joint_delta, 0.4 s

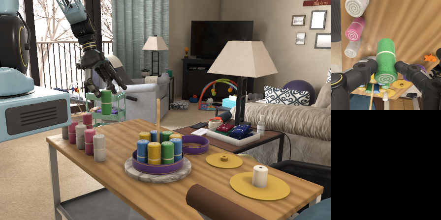R joints -54 35 -24 111 -6 46 32, 572 256 239, 4 -35 -94, 100 9 1, 28, tips 0 -26 176, 30 95 177, 0 25 178, -30 103 173. Torso joints 553. Camera -226 -736 473, 75 61 -24, 64 -77 1

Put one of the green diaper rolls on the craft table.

R490574512352568614599485t500508498i500500500m500485495r500505496
